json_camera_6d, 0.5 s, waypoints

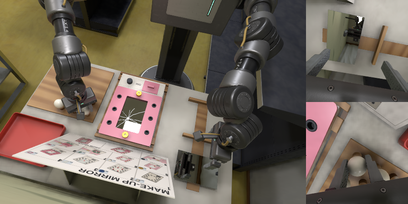R -282 38 768, -10 47 88, -85 42 -32, 35. L 198 166 641, -11 47 88, 27 -84 48, 110. Base. Camera 767, 10 -47 -88
{"right": {"position": [-0.282, 0.038, 0.768], "rotation": [0.520, 0.776, -0.356, -0.848, 0.421, -0.322], "gripper": 0.035}, "left": {"position": [0.198, 0.166, 0.641], "rotation": [-0.958, -0.285, 0.037, 0.267, -0.836, 0.480], "gripper": 0.110}, "base": [0.000, 0.000, 0.000]}

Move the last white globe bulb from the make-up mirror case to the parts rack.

{"right": {"position": [-0.282, 0.038, 0.768], "rotation": [0.521, 0.776, -0.355, -0.848, 0.421, -0.322], "gripper": 0.056}, "left": {"position": [0.198, 0.166, 0.641], "rotation": [-0.958, -0.285, 0.037, 0.267, -0.836, 0.480], "gripper": 0.110}, "base": [0.000, 0.000, 0.000]}
